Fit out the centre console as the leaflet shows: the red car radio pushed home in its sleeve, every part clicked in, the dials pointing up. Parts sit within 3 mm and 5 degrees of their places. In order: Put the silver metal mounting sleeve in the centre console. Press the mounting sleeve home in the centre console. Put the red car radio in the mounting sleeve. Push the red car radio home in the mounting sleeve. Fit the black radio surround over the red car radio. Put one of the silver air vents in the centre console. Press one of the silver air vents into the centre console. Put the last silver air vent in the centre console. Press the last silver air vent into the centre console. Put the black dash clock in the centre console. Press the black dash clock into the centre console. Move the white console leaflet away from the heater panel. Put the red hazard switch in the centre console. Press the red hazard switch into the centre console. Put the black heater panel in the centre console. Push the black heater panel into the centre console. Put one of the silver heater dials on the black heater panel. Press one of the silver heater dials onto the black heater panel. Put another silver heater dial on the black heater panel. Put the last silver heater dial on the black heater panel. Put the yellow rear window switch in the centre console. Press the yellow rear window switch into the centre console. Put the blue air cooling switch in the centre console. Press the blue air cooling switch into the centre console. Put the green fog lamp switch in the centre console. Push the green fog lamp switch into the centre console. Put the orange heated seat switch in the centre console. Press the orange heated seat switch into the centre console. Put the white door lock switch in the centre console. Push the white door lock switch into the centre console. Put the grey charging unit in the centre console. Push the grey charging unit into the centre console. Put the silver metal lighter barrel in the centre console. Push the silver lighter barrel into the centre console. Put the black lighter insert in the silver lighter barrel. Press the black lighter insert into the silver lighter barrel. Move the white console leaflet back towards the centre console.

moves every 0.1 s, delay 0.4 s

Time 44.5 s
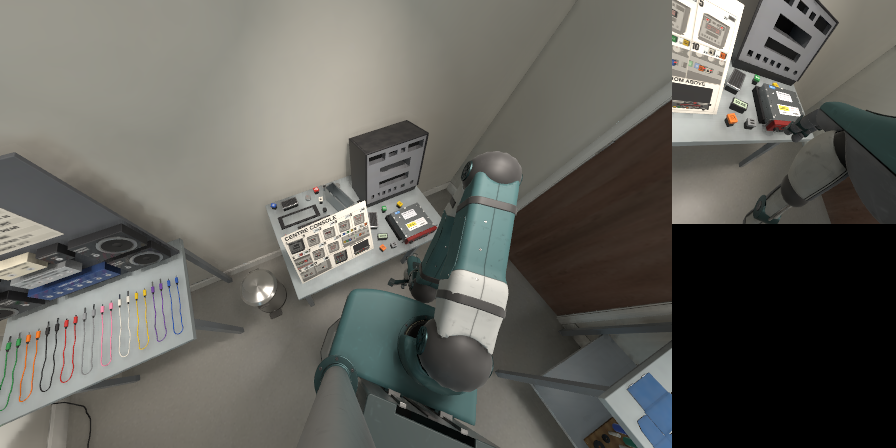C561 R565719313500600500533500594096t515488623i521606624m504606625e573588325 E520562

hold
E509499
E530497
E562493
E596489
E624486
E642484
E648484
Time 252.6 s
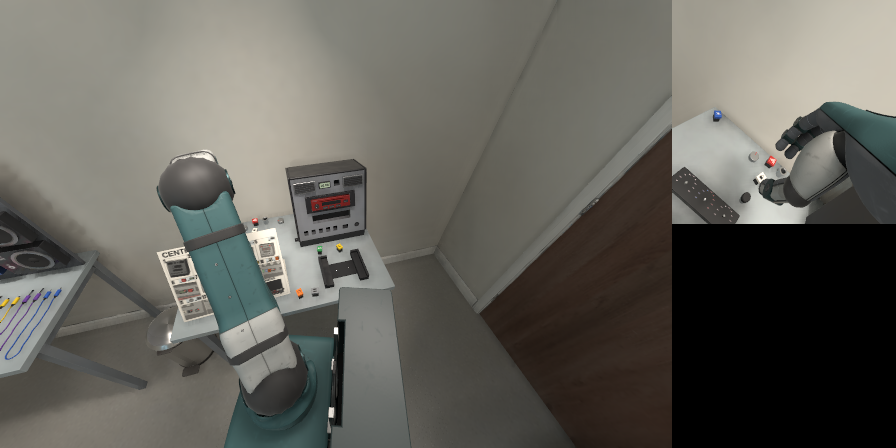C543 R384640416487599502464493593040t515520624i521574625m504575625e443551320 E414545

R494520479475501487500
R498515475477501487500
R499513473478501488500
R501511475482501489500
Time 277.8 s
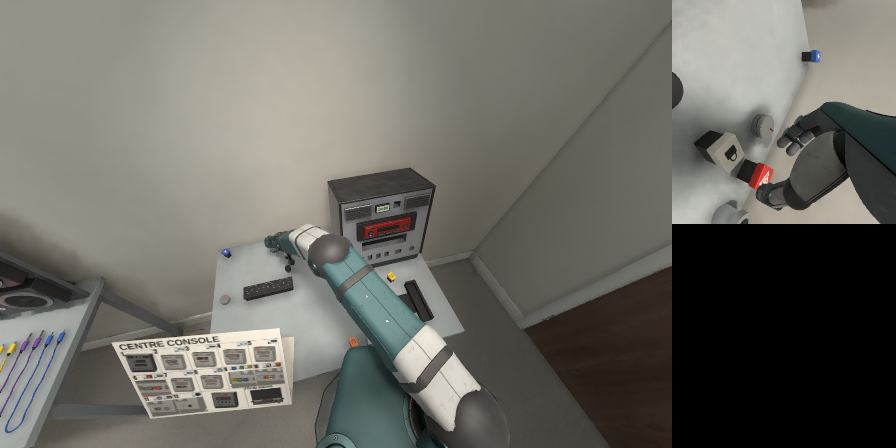C549 R433709397517575564402515509050t515514624i521579625m504580626e493603313 E516550

R503507507
R502504505
R501503503
R500503502500500500500
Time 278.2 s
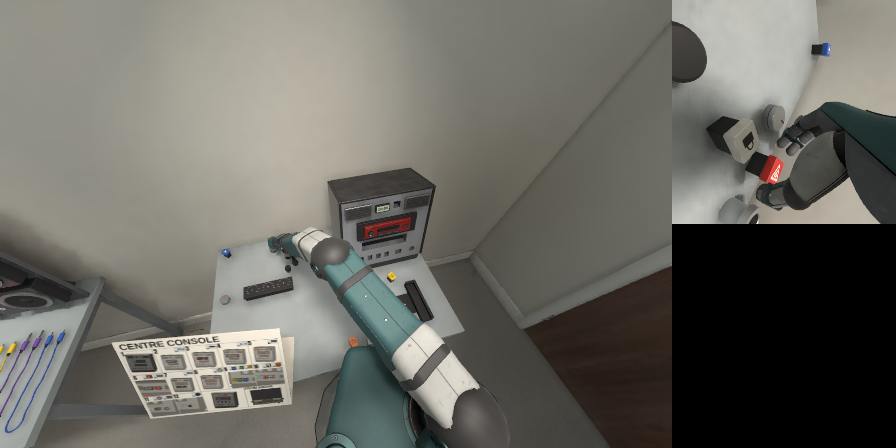C549 R435714401517572568402515509050t515514624i521579625m504580626e494608314 E516550

R500502502
R501501501
hold
hold
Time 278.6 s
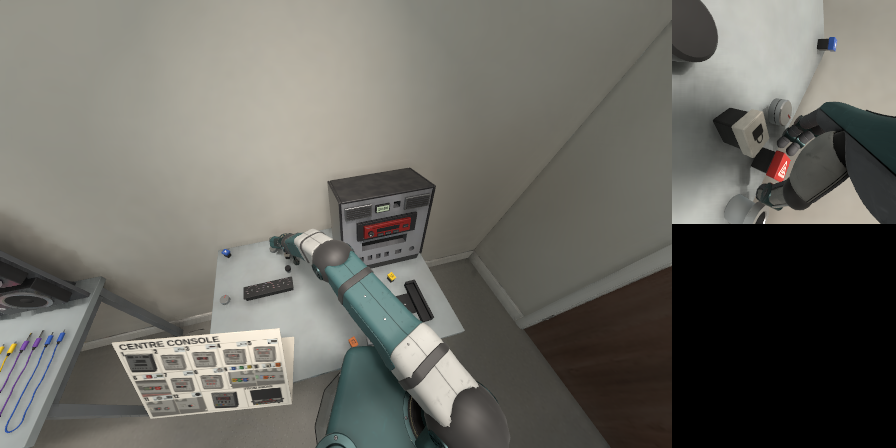C549 R436716403518571568402516509050t515514624i521579625m504580626e494612315 E516550

R500501500
hold
R500500500
hold
hold
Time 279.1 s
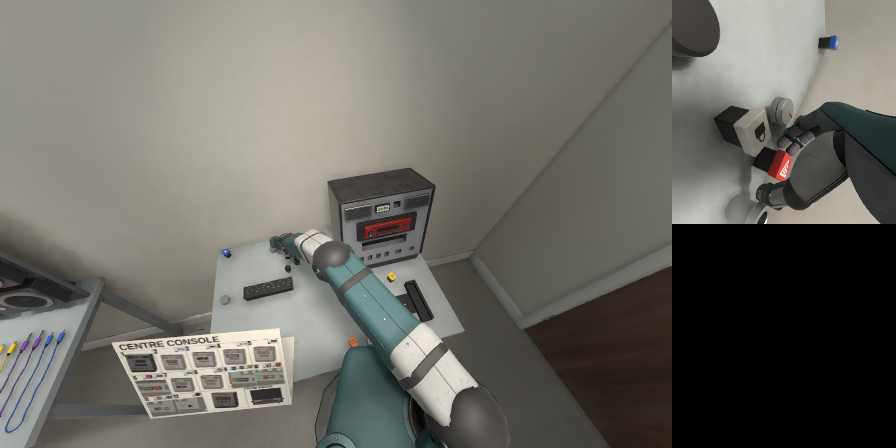C549 R436716403518571568402516509050t515514624i521579625m504580626e494613315 E516550

hold
Rt500513500i500488500m501488500
hold
Rt500512500i500488500m500487500
Rt500503499i500498499m500498499
Rt500509497i499494498m500497498
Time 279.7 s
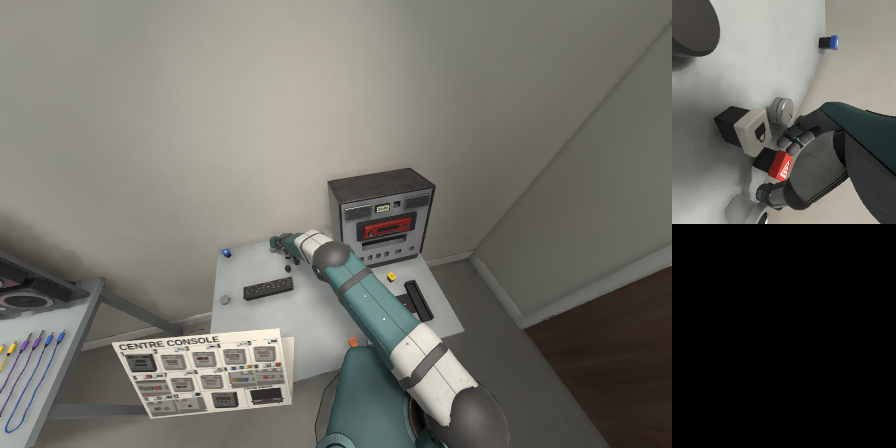C549 R436716403518571568402516509050t515514624i521579625m504580626e494613315 E516550

Rt501517495i499490497m500495497
R500497500t501518495i499489497m500493498
R500492500t501517495i500489497m500493498
R501485500t501517495i500488497m500492498
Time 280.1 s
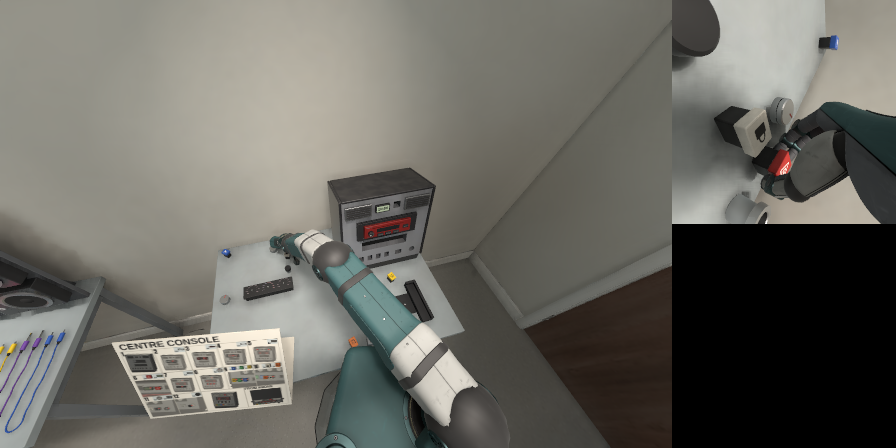C549 R436716403518571568402516509028t516525624i521567625m504569626e494613315 E516550

R501479501
R501476501
R501474500
R501479499
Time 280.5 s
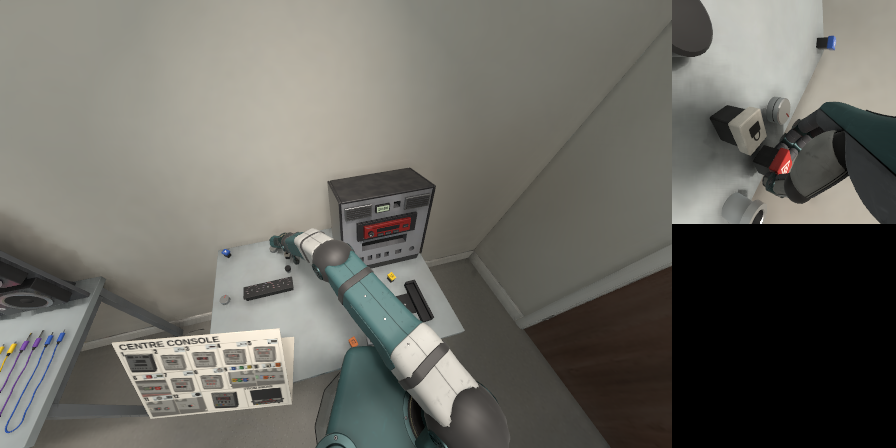C549 R436714403518571568402516509025t516528623i521566625m504569625e495612315 E516550

R500489500
hold
hold
hold
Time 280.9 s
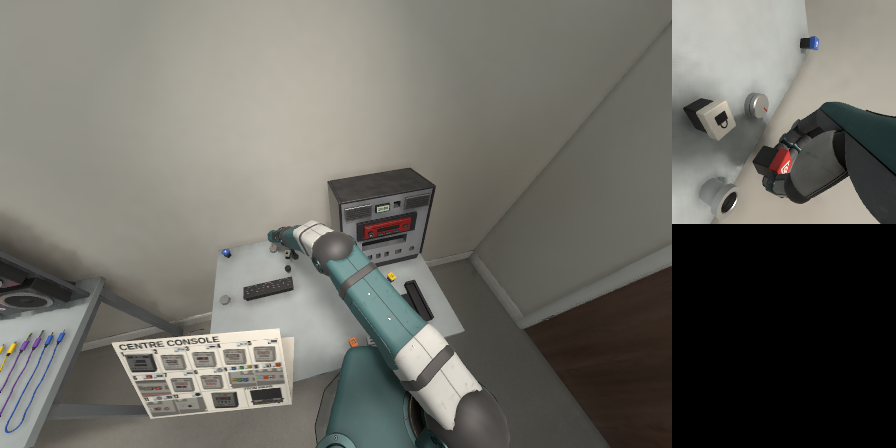C549 R436704403518571568402516509024t516528624i521566625m504568625e495603314 E516550

R497477492500505508500
R493455484500508515500
R493444481500509518500
R496446484500509519500
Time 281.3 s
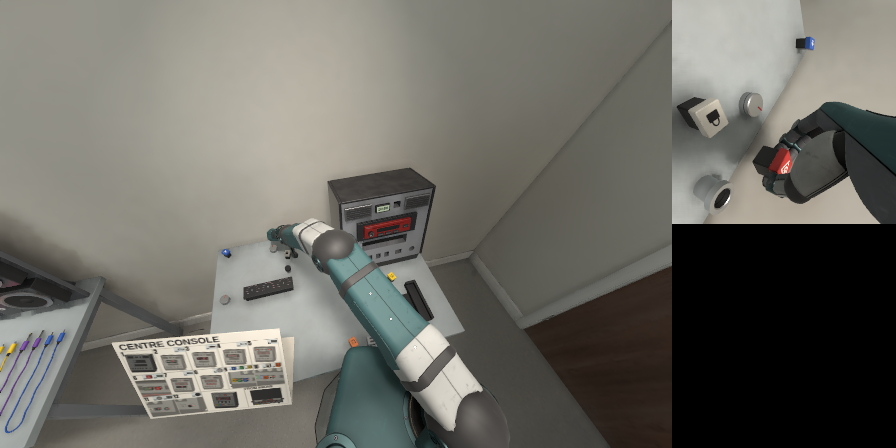C549 R436703403518571568402516509024t516528624i521566625m504568625e495601314 E516550

R500446487501508519500
R503446487503507519500
R505445488504506520500
R507446489504506520500
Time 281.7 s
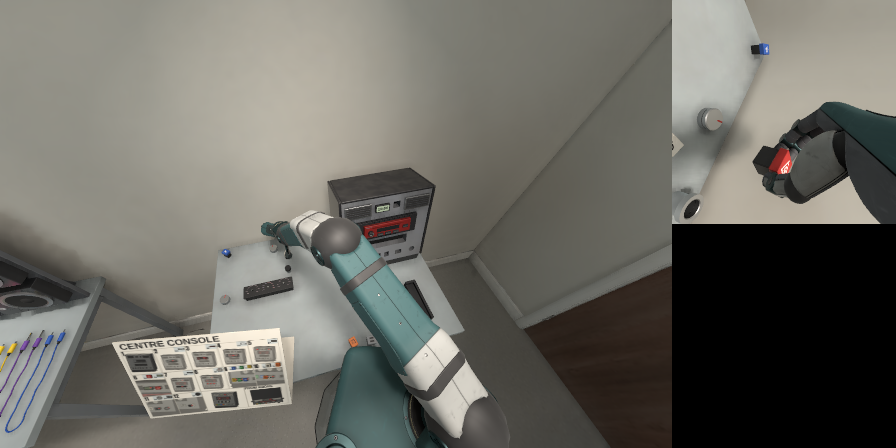C549 R433685398510574567402495520024t516528624i521566625m504568625e496587310 E516550

R508445490505505519500
R508444489505504519500
R508444488504503519500
R507445487503503519500
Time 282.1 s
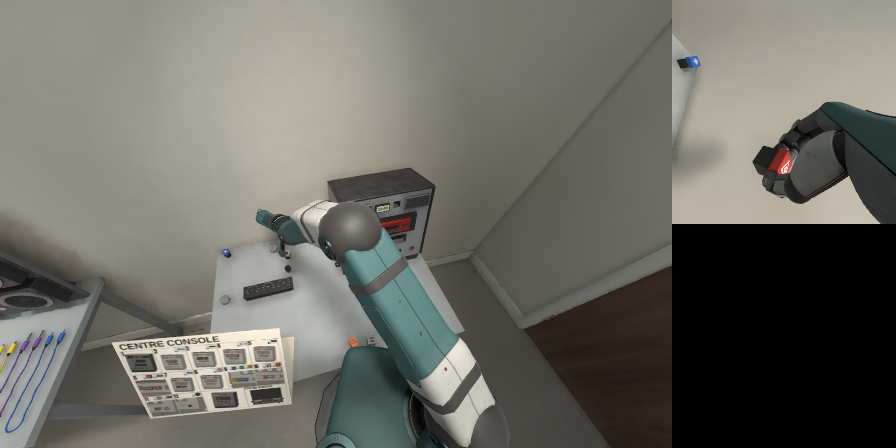C549 R433662392495572569410466529024t516528624i521566625m504568625e501570303 E516550

R507445486502502520500
R506446485502501520500
R505447489503500519500
R504448494504500518500t500517495
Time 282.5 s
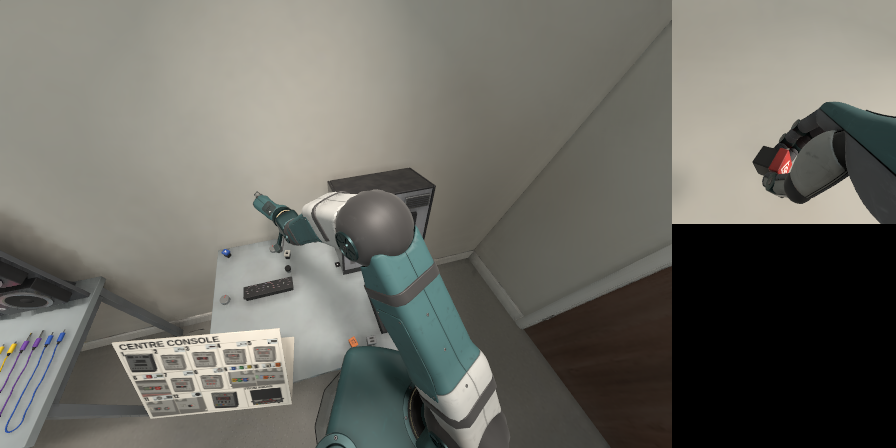C549 R436638387480564574425441530024t516528624i521566625m504568625e508557295 E516550

R505448499506500518500
R506450502508500516500
R505468502506500510500
R502489501
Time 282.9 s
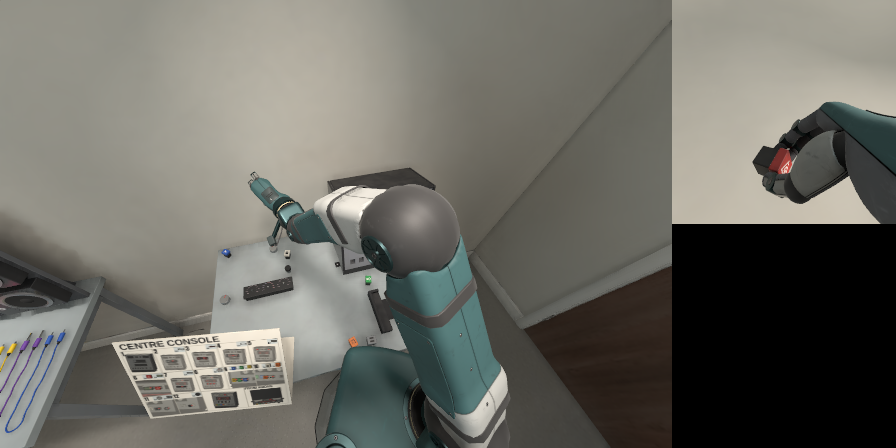C549 R438614382463553576446421529024t516528624i521566625m504568625e515547286 E516550

hold
R500500500
hold
B500500493
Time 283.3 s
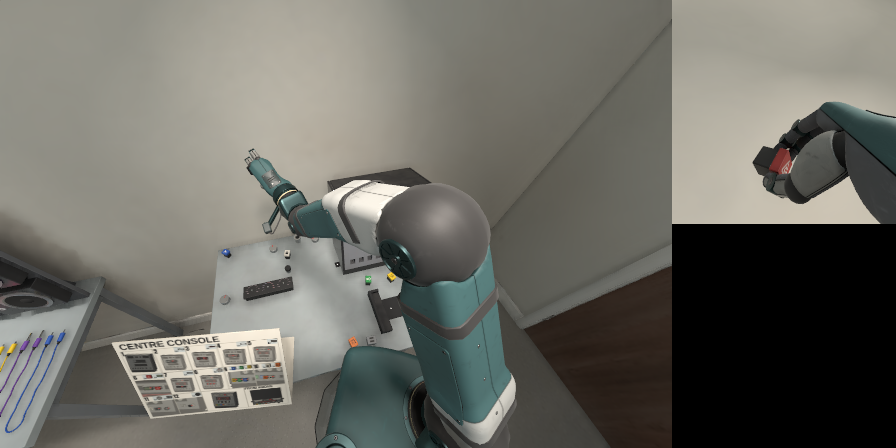C549 R439597382455539580461410522024t515528624i521566625m504568625e518544283 E516550

B500500480
R501500501 B500500465
B500500452
R501500501 B500500442
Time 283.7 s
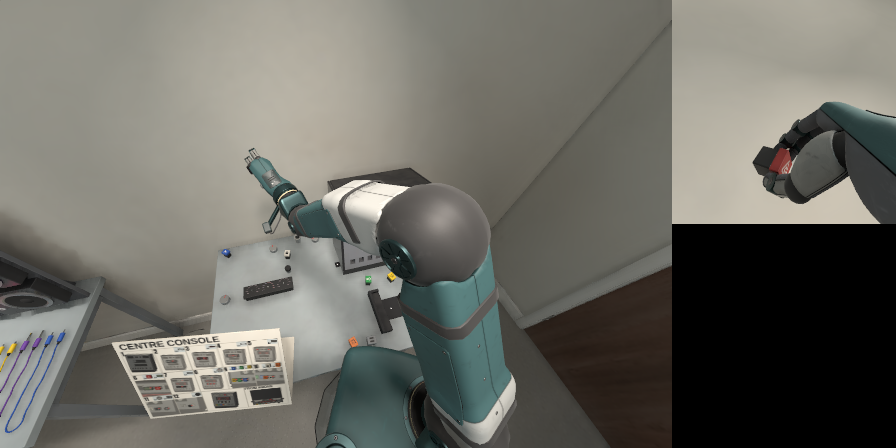C549 R439597382455539580461410522024t515528624i521566625m504568625e518544283 E516550

R501500501500500500500 B500500434
B499500428
B499500425
B499500424
